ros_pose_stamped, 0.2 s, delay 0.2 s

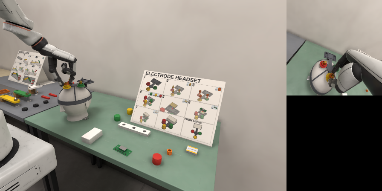R 495 229 977, 6 0 -100, 94 -34 6, 10, tips 22 43 177, 23 86 179, 9 64 88, -14 61 80, -31 59 72. Base. Camera -18 -454 1210, 84 41 -36, 45 -89 4
pose: {position: {x: 0.4955, y: 0.2294, z: 0.9771}, orientation: {x: 0.819, y: 0.573, z: 0.024, w: 0.018}}
gripper: {position: 0.0103}
thumb: {thumb_x: 0.0217, thumb_y: 0.0431, thumb_z: 0.1766}
index: {index_x: 0.0229, index_y: 0.0857, index_z: 0.1786}
middle: {middle_x: 0.0092, middle_y: 0.0638, middle_z: 0.0884}
ring: {ring_x: -0.0141, ring_y: 0.0606, ring_z: 0.0798}
little: {little_x: -0.0311, little_y: 0.0594, little_z: 0.0722}
base: {forward: 0.0000, left: 0.0000, turn_left: 0.000}

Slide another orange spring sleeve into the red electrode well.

pose: {position: {x: 0.4952, y: 0.2285, z: 0.9883}, orientation: {x: 0.819, y: 0.573, z: 0.024, w: 0.018}}
gripper: {position: 0.0149}
thumb: {thumb_x: 0.0210, thumb_y: 0.0413, thumb_z: 0.1766}
index: {index_x: 0.0217, index_y: 0.0916, index_z: 0.1777}
middle: {middle_x: 0.0093, middle_y: 0.0621, middle_z: 0.0997}
ring: {ring_x: -0.0141, ring_y: 0.0583, ring_z: 0.0863}
little: {little_x: -0.0309, little_y: 0.0566, little_z: 0.0807}
